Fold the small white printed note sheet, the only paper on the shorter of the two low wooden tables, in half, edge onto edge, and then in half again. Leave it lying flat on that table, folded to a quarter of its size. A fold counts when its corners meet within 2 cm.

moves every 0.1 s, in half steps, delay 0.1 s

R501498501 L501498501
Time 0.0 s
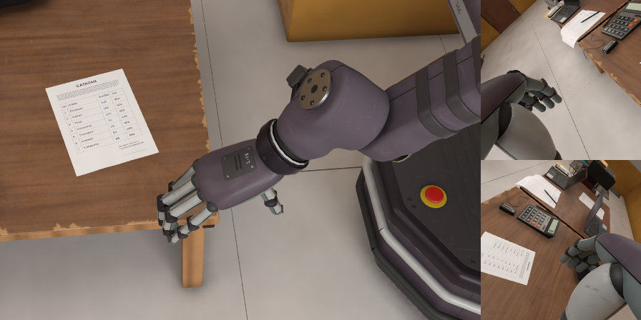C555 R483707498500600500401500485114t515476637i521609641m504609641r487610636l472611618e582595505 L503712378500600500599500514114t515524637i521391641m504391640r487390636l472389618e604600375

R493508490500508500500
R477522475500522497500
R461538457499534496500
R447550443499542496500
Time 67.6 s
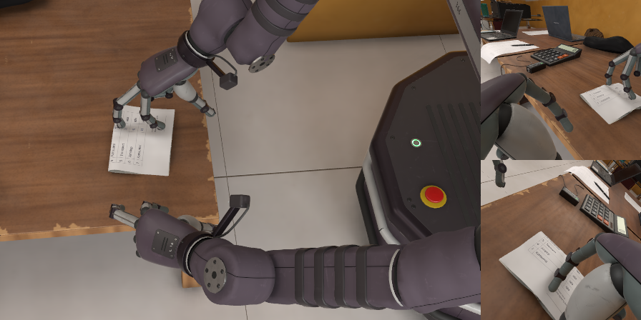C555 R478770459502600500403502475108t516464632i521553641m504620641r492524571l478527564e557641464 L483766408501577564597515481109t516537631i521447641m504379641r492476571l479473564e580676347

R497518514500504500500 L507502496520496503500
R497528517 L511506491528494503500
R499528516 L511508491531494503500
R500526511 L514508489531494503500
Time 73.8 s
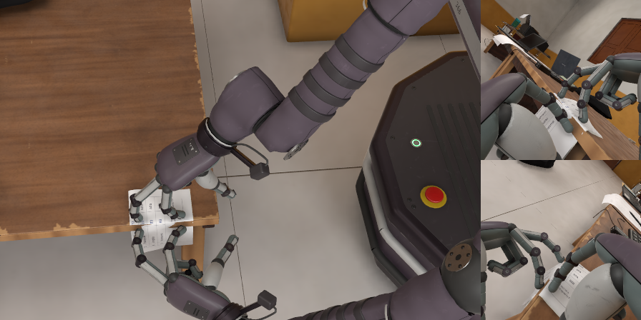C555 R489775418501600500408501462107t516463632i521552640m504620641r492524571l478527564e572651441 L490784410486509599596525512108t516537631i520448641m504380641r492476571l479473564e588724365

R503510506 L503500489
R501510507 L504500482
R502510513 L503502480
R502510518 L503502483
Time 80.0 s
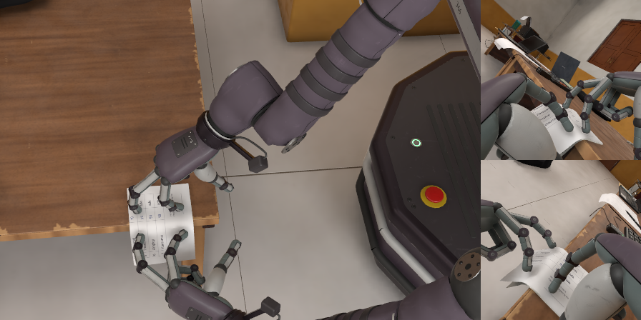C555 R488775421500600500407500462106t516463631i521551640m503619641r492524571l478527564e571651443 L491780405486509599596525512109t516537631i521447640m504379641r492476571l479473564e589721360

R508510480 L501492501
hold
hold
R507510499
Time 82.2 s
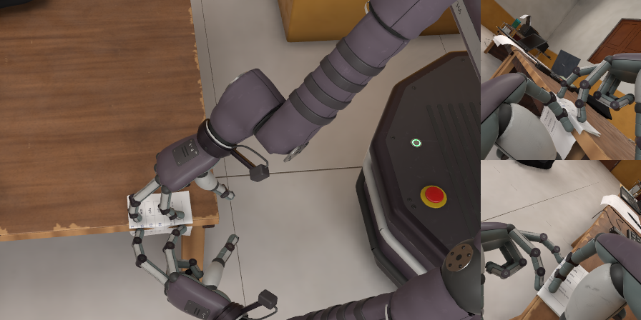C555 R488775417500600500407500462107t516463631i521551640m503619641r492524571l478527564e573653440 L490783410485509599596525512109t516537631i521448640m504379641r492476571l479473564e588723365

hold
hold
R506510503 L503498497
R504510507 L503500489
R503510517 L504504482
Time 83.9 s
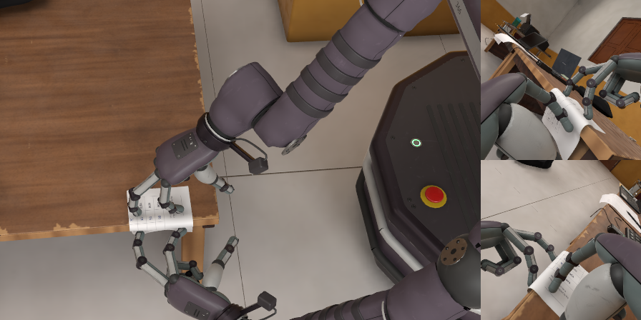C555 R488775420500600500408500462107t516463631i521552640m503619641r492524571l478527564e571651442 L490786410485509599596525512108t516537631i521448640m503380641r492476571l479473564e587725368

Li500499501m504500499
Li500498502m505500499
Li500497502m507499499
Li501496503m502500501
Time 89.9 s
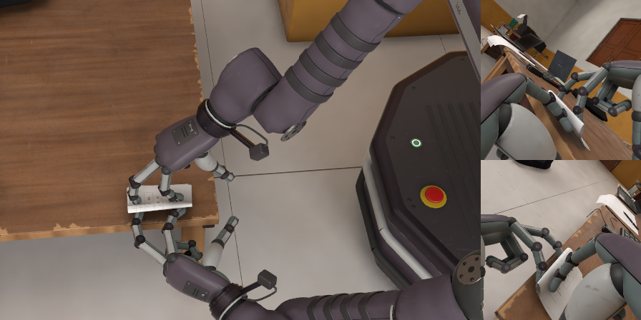C555 R488772425500600500408500461108t516463631i521552641m504620641r492524571l478527564e569647445 L489777415486509599596525512109t516537631i521447641m503380640r492476571l479473564e589718358

R500526514500500497500 L505498469
R502520510 L507496462
R500512508 L508490455
R500508520 L509482450
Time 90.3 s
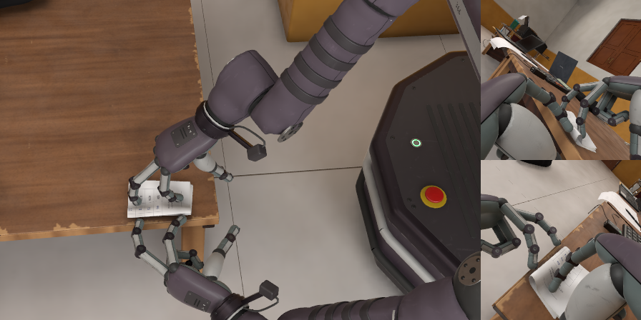C555 R487775426500600500408500461108t516463631i521552640m504620641r492524571l478527564e568649446 L490777410486509599596525512109t516537631i521447641m504380640r492476571l479473564e589718358

R498508537 L508474452e513484476
R495508554 L507474462
R495506565e472490534
R494506564e473494533
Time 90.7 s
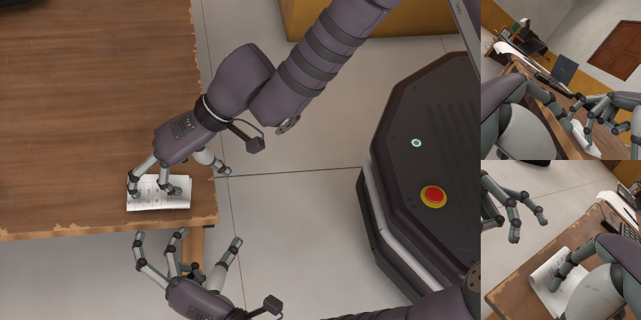C555 R486775430500600500408500461108t516463631i521552640m504620641r492524571l478527564e566648448 L491774403485509599596525512109t516537631i521447641m504380640r492476571l479473564e590715354

R496506555501502496500
R498506540
hold
hold
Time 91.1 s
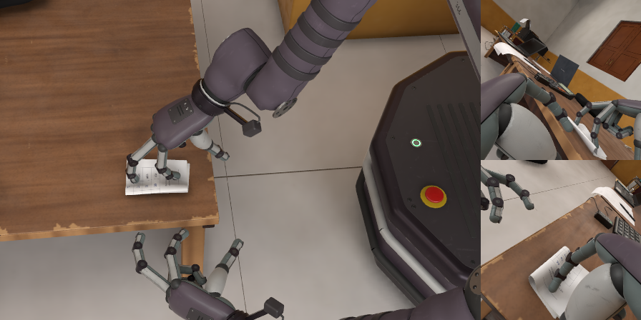C555 R485775437500600500408500461108t516463631i521552640m505620640r492524571l478527564e563646453 L491773402486509599596525512109t516537631i521447641m504380640r492476571l479473564e591715353

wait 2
R504508507
hold
R504504504
R504500501
R504490499501500499500
R504476496501500501500
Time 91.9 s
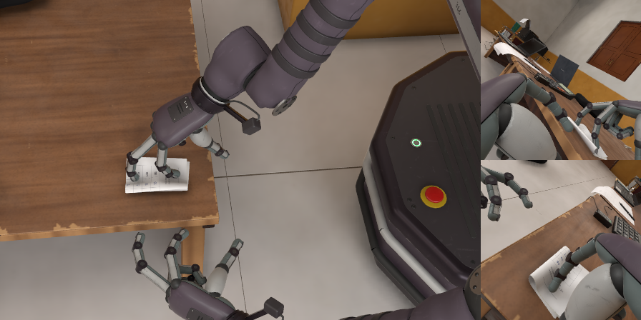C555 R485775438501600500408500461108t516463631i521552641m504621640r492524571l478527564e562646454 L491773402486509599596525512109t516537631i521447641m504380640r492476571l479473564e591715353

R504462493
R504450484
R504448479
R505452472
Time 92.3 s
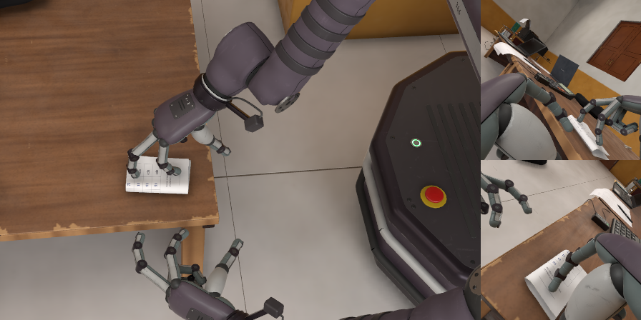C555 R486771437500600500408500461108t516463631i521553641m504620641r492524571l478527564e564642453 L491773402486509599596525512109t516537631i521447641m504380640r492476571l479473564e591715353

R505464472
hold
R503488489
hold
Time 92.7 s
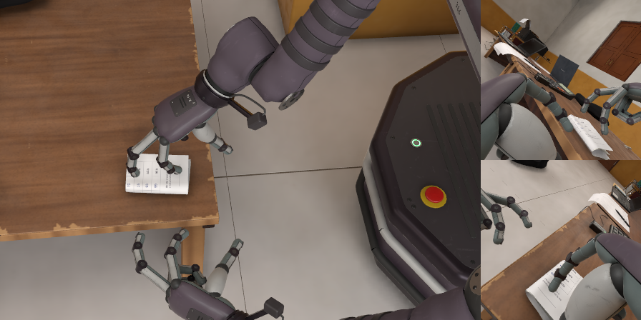C555 R486765433500600500408500461108t516463631i521553641m504620641r492524571l478527564e567638451 L491773402486509599596525512109t516537631i521447641m504380640r492476571l479473564e591715353

hold
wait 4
R500498503
hold
hold
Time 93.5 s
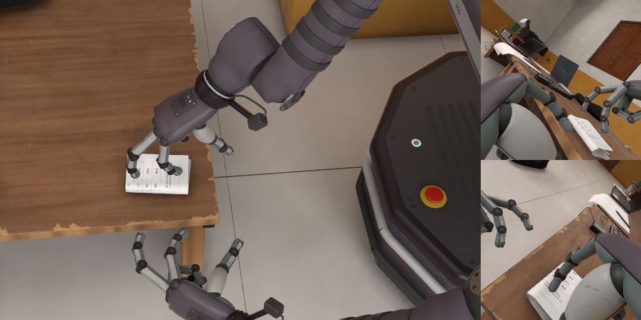C555 R487764432500600500408500461108t516463631i521553641m504620641r492524571l478527564e568638451 L491773402486509599596525512109t516537631i521447641m504380640r492476571l479473564e591715353

R501516496499516499500
R503532489500528497500
R503544486500528497500
R501542490
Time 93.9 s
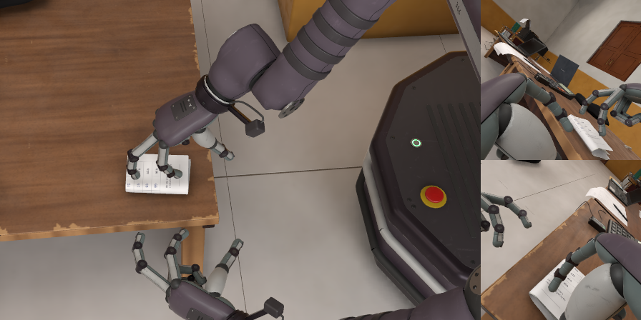C555 R487767432501600500405501469108t516463631i521553641m504620641r492524571l478527564e569641448 L491773402486509599596525512109t516537631i521447641m504380640r492476571l479473564e591715353

R500536497
R501534499
R500530500
R501526501
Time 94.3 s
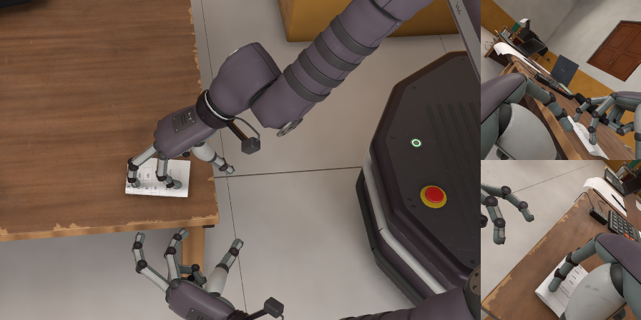C555 R487773431502600500403502474108t516463631i521553641m504620641r492524571l478527564e571648443 L491773402486509599596525512109t516537631i521447641m504380640r492476571l479473564e591715353

R501522501
R501516501
R501516501
hold
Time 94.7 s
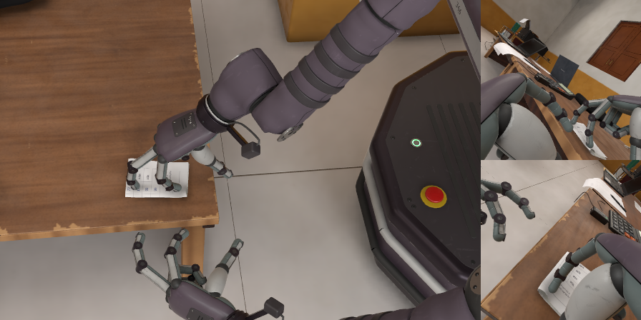C555 R486775430500600500403500474107t516463631i521551640m503619640r492524571l478527564e571651442 L491773402486509599596525512109t516537631i521447641m504380640r492476571l479473564e591715353

hold
R506514503
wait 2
R506504503
R506494503
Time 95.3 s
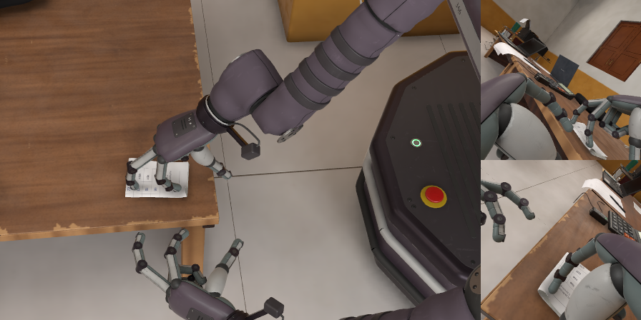C555 R486775430499600500403499475106t516463631i521550639m503619640r492524571l478527564e572652442 L491773402486509599596525512109t516537631i521447641m504380640r492476571l479473564e591715353

R506482503
R504470504
R501454504500490497500
R500446506500482497500
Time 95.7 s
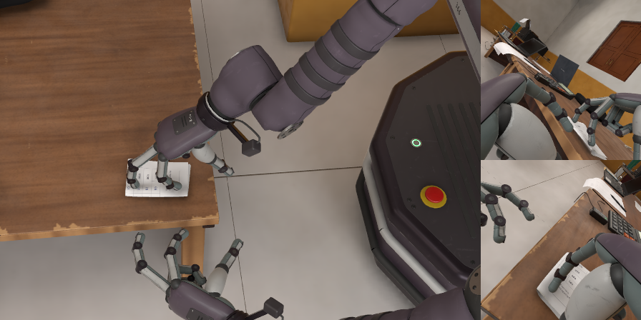C555 R487773431501600500403501474108t516463631i521552641m504621641r492524571l478527564e571649442 L491773402486509599596525512109t516537631i521447641m504380640r492476571l479473564e591715353

R499446510499478499500
R499454507500478500500
R499468507
R500480503
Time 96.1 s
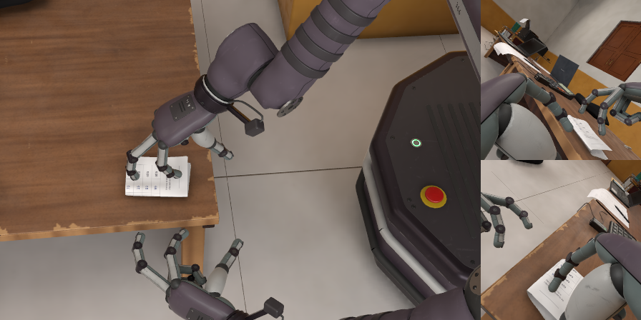C555 R486765432501600500407501464108t516463631i521553641m504621641r492524571l478527564e568640449 L491773402486509599596525512109t516537631i521447641m504380640r492476571l479473564e591715353

hold
hold
hold
hold
R503512494499490507500
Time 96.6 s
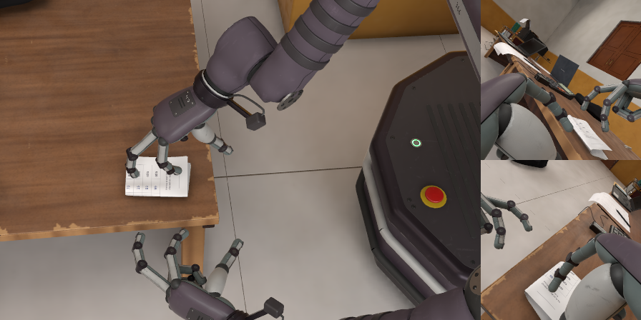C555 R486764432501600501408501462108t516463631i521553641m504621641r492524571l478527564e568638452 L491773402486509599596525512109t516537631i521447641m504380640r492476571l479473564e591715353

R503528486497480514500
R505540480496474518500
R504544482495474520500
R503540486494482514500
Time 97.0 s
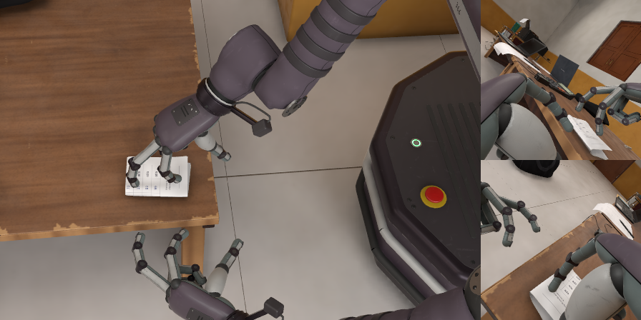C555 R486768430495600499412495453108t516463631i521553641m504620641r492524571l478527564e567640451 L491773402486509599596525512109t516537631i521447641m504380640r492476571l479473564e591715353

R503538491
R501532496
R501528499499498501500
R500522500
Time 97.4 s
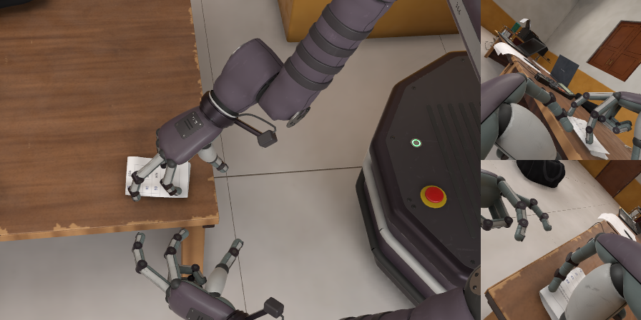C555 R486774428490599497415490448108t516463631i521553641m504620641r492524571l478527564e565646450 L491773402486509599596525512109t516537631i521447641m504380640r492476571l479473564e591715353

R500518503
R501514501
hold
hold
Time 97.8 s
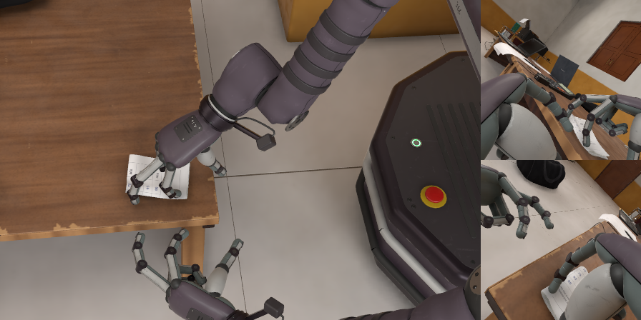C555 R486775428489599496415489448107t516463631i521550639m504620641r492524571l478527564e565648450 L491773402486509599596525512109t516537631i521447641m504380640r492476571l479473564e591715353

hold
R506502503
R506490503
R506476503
R504462504501502499500
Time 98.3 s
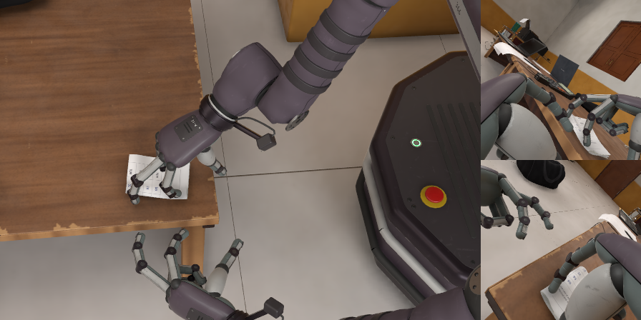C555 R486775428490599497415489448108t516463631i521552641m504620641r492524571l478527564e565647450 L491773402486509599596525512109t516537631i521447641m504380640r492476571l479473564e591715353

R501448507503510494500
R500442514503518489500
R499446518504524484500
R499456521504526482500
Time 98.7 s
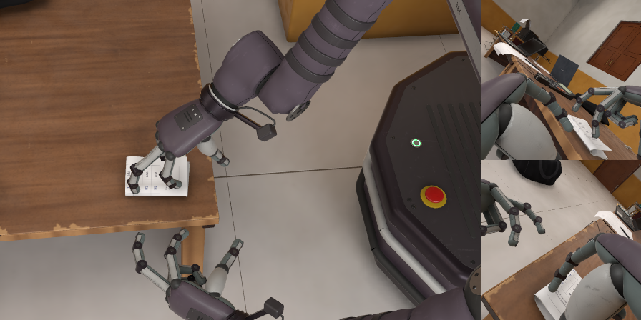C555 R487768429493600498412493452108t516463631i521553641m504620641r492524571l478527564e566642450 L491773402486509599596525512109t516537631i521447641m504380640r492476571l479473564e591715353

R499470516
R499482510
hold
R500496503
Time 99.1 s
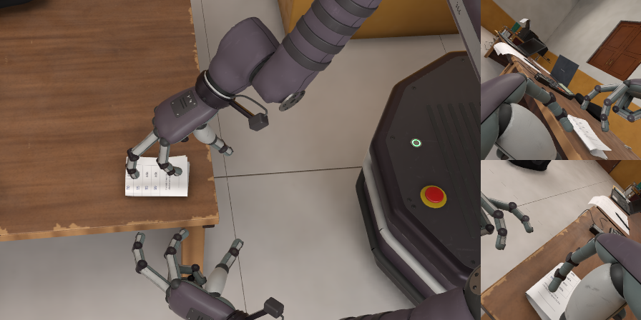C555 R487764432499600500408499461108t516463631i521553641m504620641r492524571l478527564e568638451 L491773402486509599596525512109t516537631i521447641m504380640r492476571l479473564e591715353

hold
hold
R507516493499492504500
R513534487499482507500
R518548484497476509500
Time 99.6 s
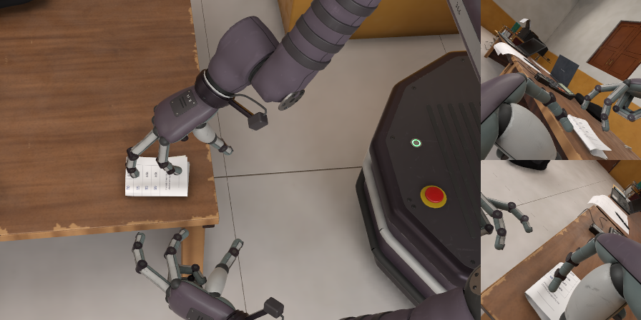C555 R486764432499600500408499461108t516463631i521553641m504620641r492524571l478527564e568638451 L491773402486509599596525512109t516537631i521447641m504380640r492476571l479473564e591715353

R517548486497474509500
R511544489e483534500
R507542496e487536496
R501534499e491532494
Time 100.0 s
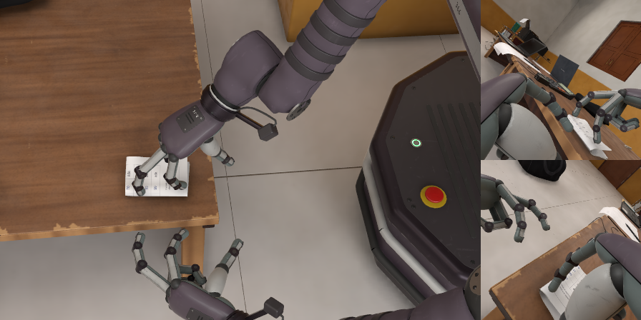C555 R489771429495600499414495450108t516463631i521553641m504620641r492524571l478527564e565642452 L491773402486509599596525512109t516537631i521447641m504380640r492476571l479473564e591715353

R501526501500498500500e493526496
R500516503
R503508503
R503500503
